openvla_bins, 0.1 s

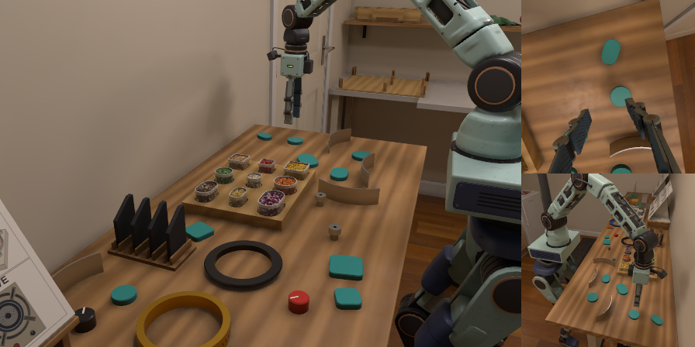R 97 -181 1378, -2 91 41, 36 -37 86, 64. Base. Camera 496, 0 -91 -41

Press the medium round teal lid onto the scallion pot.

132 132 137 127 129 125 118 128 128 128
